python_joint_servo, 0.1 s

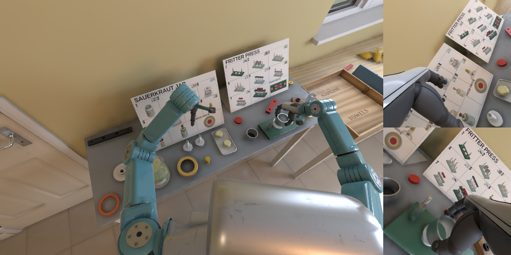R joints 63 39 -41 70 63 -66 -12, 640 -300 80, -1 1 -100, 89 45 0, 51, tips 15 13 124, 21 78 125, 4 78 126. L joints 72 22 -36 108 36 -115 45, 542 148 254, 0 0 -100, -100 0 0, 96, tips 15 12 123, 21 -106 124, 4 -106 125. Torso joints 295. Base. Camera 81 110 846, 54 6 -84, 5 -100 -4
right.servo_j([1.101, 0.675, -0.712, 1.221, 1.108, -1.159, -0.204])
right.gripper.move(0.051)
right.move_thumb(0.015, 0.013, 0.124)
right.move_index(0.021, 0.078, 0.125)
right.move_middle(0.004, 0.078, 0.126)
left.servo_j([1.262, 0.376, -0.633, 1.882, 0.633, -2.009, 0.779])
left.gripper.move(0.096)
left.move_thumb(0.015, 0.012, 0.123)
left.move_index(0.021, -0.106, 0.124)
left.move_middle(0.004, -0.106, 0.125)
torso.move(0.295)
base.move(0.000, 0.000, 0.000)

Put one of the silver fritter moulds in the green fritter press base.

right.servo_j([1.093, 0.675, -0.713, 1.224, 1.104, -1.151, -0.202])
right.gripper.move(0.036)
right.move_thumb(0.016, 0.031, 0.121)
right.move_index(0.021, 0.065, 0.123)
right.move_middle(0.004, 0.071, 0.123)
